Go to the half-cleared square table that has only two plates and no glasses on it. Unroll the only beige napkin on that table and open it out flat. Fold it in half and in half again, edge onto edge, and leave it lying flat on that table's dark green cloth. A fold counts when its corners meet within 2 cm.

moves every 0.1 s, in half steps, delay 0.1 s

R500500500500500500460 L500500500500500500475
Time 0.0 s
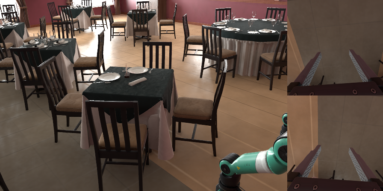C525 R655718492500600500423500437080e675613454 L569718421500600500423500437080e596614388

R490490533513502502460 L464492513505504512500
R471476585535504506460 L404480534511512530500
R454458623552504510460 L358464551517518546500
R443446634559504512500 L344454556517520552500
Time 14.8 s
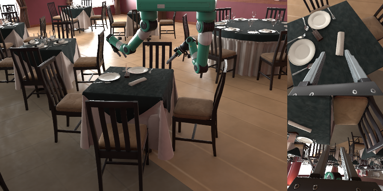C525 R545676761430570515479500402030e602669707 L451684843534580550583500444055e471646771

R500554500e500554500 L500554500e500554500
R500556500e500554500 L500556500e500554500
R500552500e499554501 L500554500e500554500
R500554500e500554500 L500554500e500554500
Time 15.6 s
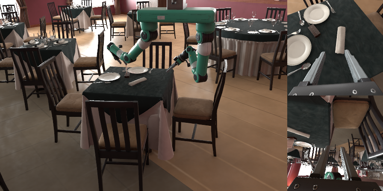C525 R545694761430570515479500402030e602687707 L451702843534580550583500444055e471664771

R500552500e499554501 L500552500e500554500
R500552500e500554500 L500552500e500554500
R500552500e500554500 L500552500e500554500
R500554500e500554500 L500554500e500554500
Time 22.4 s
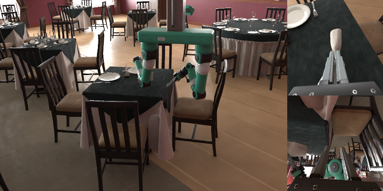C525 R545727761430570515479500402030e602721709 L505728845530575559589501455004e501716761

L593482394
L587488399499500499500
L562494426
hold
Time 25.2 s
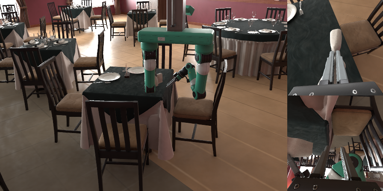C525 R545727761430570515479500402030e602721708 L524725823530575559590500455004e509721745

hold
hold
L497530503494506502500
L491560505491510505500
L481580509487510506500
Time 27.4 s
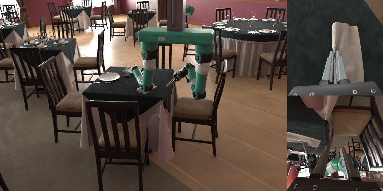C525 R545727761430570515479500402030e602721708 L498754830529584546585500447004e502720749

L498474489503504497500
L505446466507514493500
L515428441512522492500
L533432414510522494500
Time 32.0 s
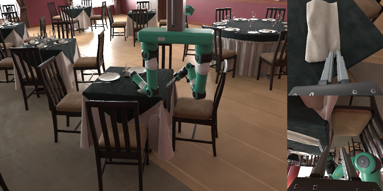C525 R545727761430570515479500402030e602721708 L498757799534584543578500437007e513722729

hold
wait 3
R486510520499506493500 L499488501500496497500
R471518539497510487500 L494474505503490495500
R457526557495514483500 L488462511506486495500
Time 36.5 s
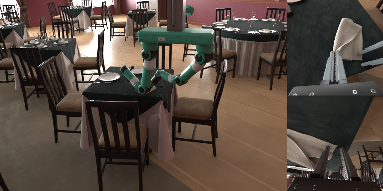C525 R497757797443580520471503404030e571703739 L477738810531575558588499453002e498720742

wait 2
R502502506500500500490
R505502512500500500480
R506502516
R506502513499500499480
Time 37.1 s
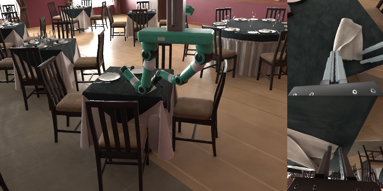C525 R497757798443579520470503405012e571703739 L477738811531575558588499453002e498720742

R505502509
R504502507
R504502507500500500500
hold
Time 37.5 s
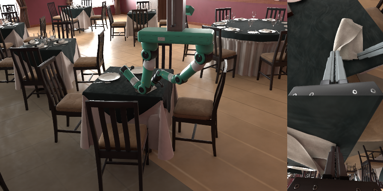C525 R497757799443580520471503404001e571701741 L477738810531575558588499453002e498720742

hold
hold
R514472509506494498500 L499484514509506495500
R526442520510486496500 L497466527516512491500
R534416529516478494500 L494450538522514489500
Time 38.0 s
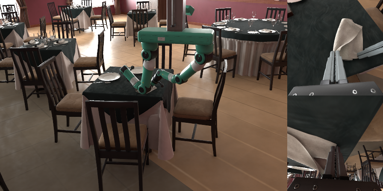C525 R498756800443580520471503404001e571701741 L477738811532575558588499453002e498720743

R535408533520474493500 L492444539523514487500
R536406532522470491500 L492440539521512487500
R536404532525466492500 L492436539519512488500
R536398532529460490500 L491430541516508488500
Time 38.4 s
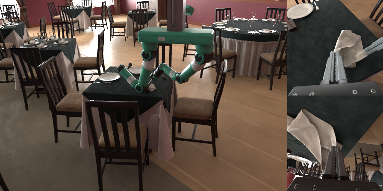C525 R504742805443580521484514402001e574700744 L476730817542565564584500446002e491718747

R536390535535452488500 L489422542516506488500
R535382536542442484500 L488410543516502488500
R536376538549432480500 L489400545516502488500
R533376537554424479500 L488394543515502490500
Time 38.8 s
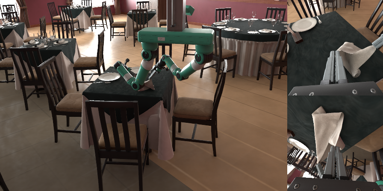C525 R510724810443579521511533406001e575696749 L474717824548556568582499442002e484715752

R533378537556420479500 L488392543515502490500
R530384537556420479500 L486394542512500492500
R532386539558420478500 L486394542509500495500
R532386539558420478500 L483396544
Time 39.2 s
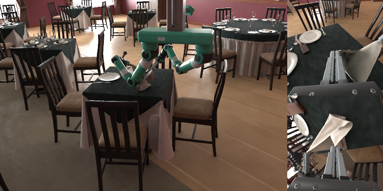C525 R516704817443579521552555434001e574685758 L472699831552547571581499441002e475708759

R534386542559420477500 L479396546
R537384545561422475500 L476396548501498499500
R540384548562424474500 L473396551
R543388548562424474500 L473398554
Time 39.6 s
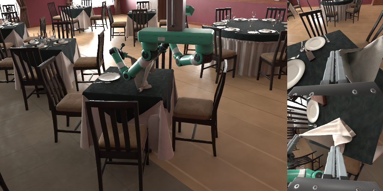C525 R521685823444580522579560485001e575671766 L469682839552546572581499441002e466698768

R545392548561424472500 L470400556
R548400545560424474500 L468406555
R550408541557426476500 L467412556499500501500
R553416539554430479500 L465418557497502503500
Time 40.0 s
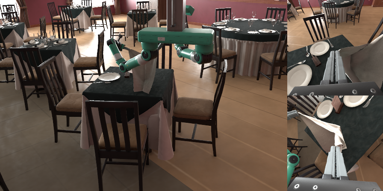C525 R528667831446580526581542540001e578654771 L464665848552545572581499442002e459682777

R554420537553432482500 L464422559495506507500
R556426536553436485500 L461426559494508508500
R553432533550440487500 L461432556494510508500
R540452524537456491500 L472452541494506505500
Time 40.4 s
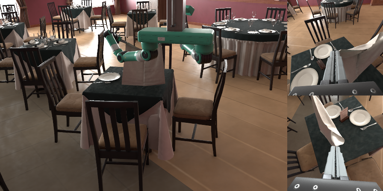C525 R537653837444578528561516578001e585640774 L458652857554548569579499439002e455662784

hold
hold
hold
hold
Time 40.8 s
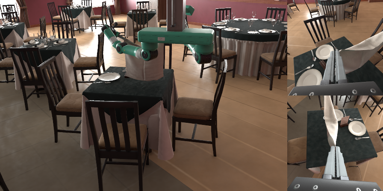C525 R542647840441575530545500589001e589633774 L455646862555551566577499437002e455647786

hold
hold
hold
hold
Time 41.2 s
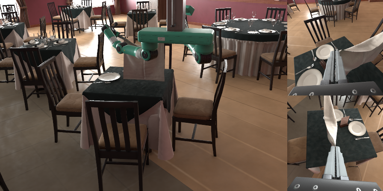C525 R542647840441575530545500589001e589633774 L455646863555551566577499437002e455647786

hold
hold
hold
hold
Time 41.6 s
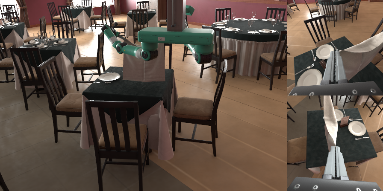C525 R542647840441575530545500589001e589634774 L455646863555551566577499437002e455647786

hold
hold
hold
hold
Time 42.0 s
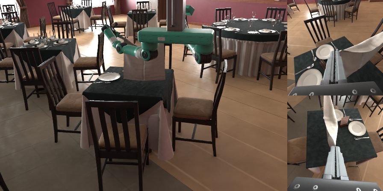C525 R542647840441575530545500589001e589634774 L455646863555551566577499437002e455647786

hold
hold
hold
hold
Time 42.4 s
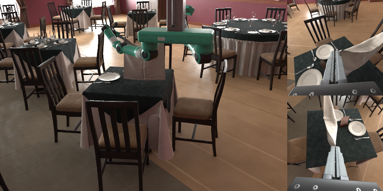C525 R542647840441575530545500589001e589634774 L455646863555551566577499437002e455647786

hold
hold
hold
hold
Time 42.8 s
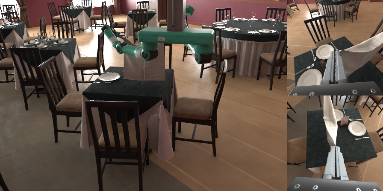C525 R542647840441575530545500589001e589634774 L455646863555551566577499437002e455647786

hold
hold
hold
hold
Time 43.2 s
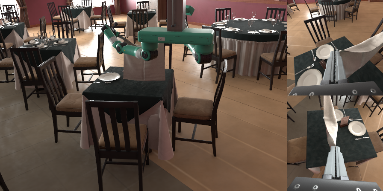C525 R542647840441575530545500589001e589634774 L455646863555551566577499437002e455647786

hold
hold
hold
hold
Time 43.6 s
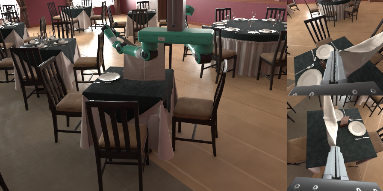C525 R542647840441575530545500589001e589634774 L455646863555551566577499437002e455647786

hold
hold
hold
hold
R510498529506510510500 L507500529504494496500
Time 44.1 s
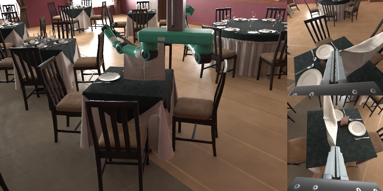C525 R542647840441575530545500589001e589634774 L455646863555551566577499437002e455647786

R518498559513520521500 L513500560510488494500
R528500585517528528500 L519502585513484491500
R531500593519532531500 L520502592513480491500
R530500594521534530500 L520502595513478491500
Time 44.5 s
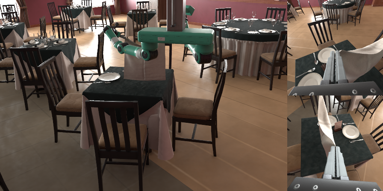C525 R545647850437566541554500584001e592637775 L457646872552546572581499441002e457648789

R530500594522534528500 L520504595515478492500
R531500595523536525500 L520506597515476492500
R533502597524536524500 L520510597513476494500
R533504597526538523500 L521514599512476495500
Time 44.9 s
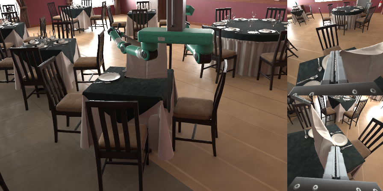C525 R550647865438550560569500572001e595644776 L461647887545538581587499451002e463650793

R531508595526538520500 L520520597510476496500
R526520581522532515500 L518536583507478499500
R519534561514526509500 L510554563503482500500
R511550533505516503500 L505568536499488501500
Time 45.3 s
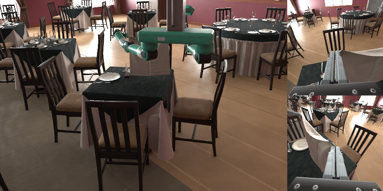C525 R555649880446535577582500557001e595648776 L464651902536533587593500462002e470649798

R504562510497508497500 L501574513491492502500
R498574494492502494500 L498576494488496505500
R494580484489500494500 L495578483486498505500
R491586468488496492500 L492582470486502505500
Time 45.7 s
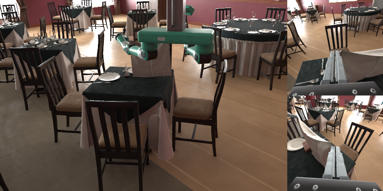C525 R556659882450537579585500553001e594652775 L464663905531537587594500467002e473654799

R487588452486494491500 L489584454486504505500
R484584437486490491500 L485580438486506505500
R480578427486488491500 L482576428486508505500
R479572419488486492500 L479568422488510505500
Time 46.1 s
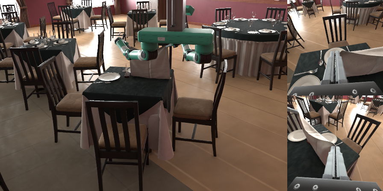C525 R553673874450545574583500556001e593665773 L462677897532545584594500465002e472665796

R477568414491484492500 L481562418488512505500
R477564411491484492500 L479558417490512504500
R476562409491484492500 L480558414488512505500
R477560411491484492500 L479558417490512504500
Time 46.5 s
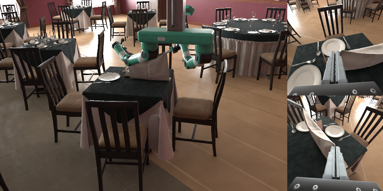C525 R550685860446551567578500563001e593680767 L459687884535551579591500459002e469676790

R477562411491484492500 L479558417490512504500
R477564414492484494500 L481560418490512504500
R477568416492484494500 L481564421488512505500
R476570419492486494500 L482566422488512505500
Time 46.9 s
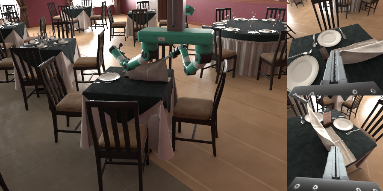C525 R546695845443556560572500569001e592691760 L455697870538556573589500454002e467684783

R479572422492486494500 L482570425487510506500
R481574421493488493500 L482570425490508506500
R481574421495488494500 L483570427490508506500
R479574422495488494500 L483570427490508506500
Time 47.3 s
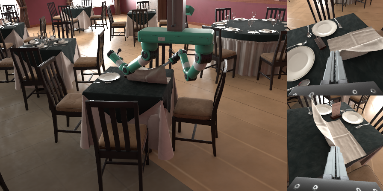C525 R543707832441561553567500574001e592700752 L452708857540562567586500449002e466690777

R480576424495488494500 L483572430488508508500
R479576425495488494500 L483572430488508508500
R482576425495490494500 L482572428490510506500
R482576425495490494500 L483572427490510506500
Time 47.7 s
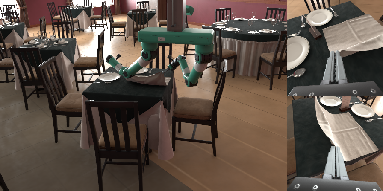C525 R539719819440564548562500578001e592709741 L449720845540568562584500445002e466696771

R482576425495488494500 L482574428490510506500
R482576425495488494500 L483574430490512506500
R482576425495488494500 L483574430490512506500
R481572431495488494500 L484570434490512506500
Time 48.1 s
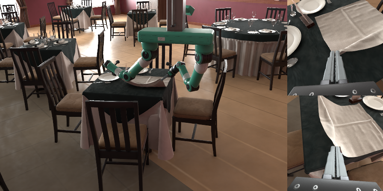C525 R536732807440568542557500582001e593714731 L446732834542572555580500440002e467700765

R484566437495488494500 L485566438490512506500
R486558445495488494500 L488558447493514507500
R487556450496490493500 L489554451494516505500
R487554452498490494500 L489554451494518505500
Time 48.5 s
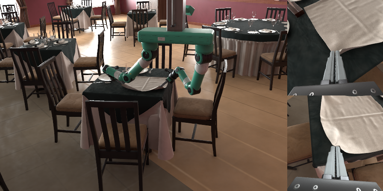C525 R533743797439571536552500586001e594718723 L444743823543576549575500434002e466702761

R487554452498490494500 L489554451494518505500
R489554451495490494500 L489554451494520505500
R489550454495490494500 L490550455495520507500
R492536467 L492536467
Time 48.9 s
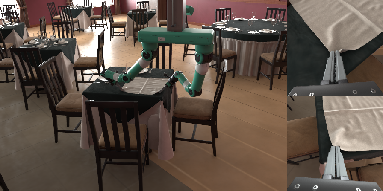C525 R531752789440574532547500588001e595719718 L442752815546578542568499426002e465701759

R495520483
L499508493499502501500
hold
hold
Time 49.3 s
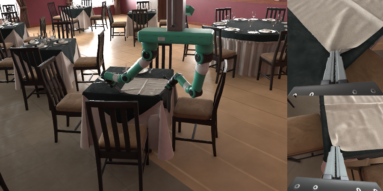C525 R531756785440575529545501589001e596720715 L442756812546580539564500423002e464701759

hold
R500500500501500499515 L500498500500500500514
R500498500501500499514
L499498501
hold
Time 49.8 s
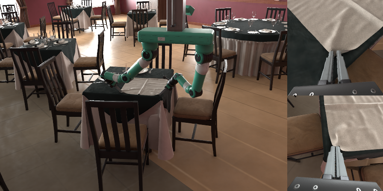C525 R531756785441575530545500589006e596720715 L442756812546580539564500423015e464701759

hold
L500500500
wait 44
R500496500500500500514 L500496500500500500513
R500490500 L500490500
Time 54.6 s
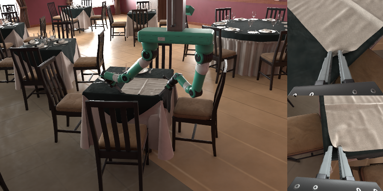C525 R531755785441575530545500589015e596720715 L441756812546580539564500423016e464701759

R500482500499498499515 L499482496500502500514
R499474496496494493500 L498474491500504500500
R500474492492488485500 L494472484500508500500
R499480487490484477500 L491478478500510500500
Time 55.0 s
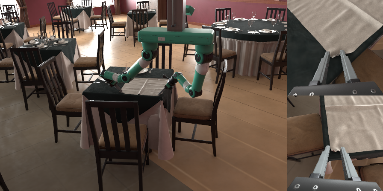C525 R531753785441576529544500590030e595720716 L441753812547580538564500423030e464701759

R499490490490484477500 L491486478500510500500
R499496493
hold
hold
